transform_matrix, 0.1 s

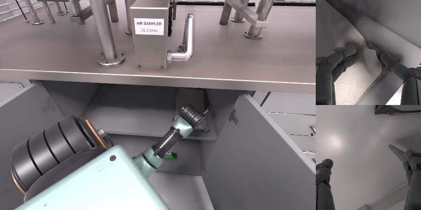R 328 -237 348, 0 0 -100, 0 100 0, 126, tips 0 -75 146, 12 74 147, -12 74 147. L 580 300 434, 63 16 -76, -10 -95 -29, 45, tips 0 32 145, 12 -30 147, -12 -31 147. Head 50 44. Camera 104 63 1021, 46 55 -70, 76 -64 0
right matrix: -1.000 0.000 -0.002 0.328 0.000 1.000 0.000 -0.237 0.002 0.000 -1.000 0.348; gripper: 0.126; thumb: 0.000 -0.075 0.146; index: 0.012 0.074 0.147; middle: -0.012 0.074 0.147
left matrix: 0.768 -0.102 0.632 0.580 -0.258 -0.953 0.160 0.300 0.586 -0.286 -0.758 0.434; gripper: 0.045; thumb: 0.000 0.032 0.145; index: 0.012 -0.030 0.147; middle: -0.012 -0.031 0.147
head: 0.870 0.769

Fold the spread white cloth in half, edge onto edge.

right matrix: -1.000 0.000 -0.001 0.328 0.000 1.000 0.000 -0.237 0.001 0.000 -1.000 0.348
left matrix: 0.768 -0.102 0.632 0.581 -0.258 -0.953 0.160 0.297 0.585 -0.286 -0.758 0.434; gripper: 0.046; thumb: 0.000 0.032 0.146; index: 0.012 -0.031 0.146
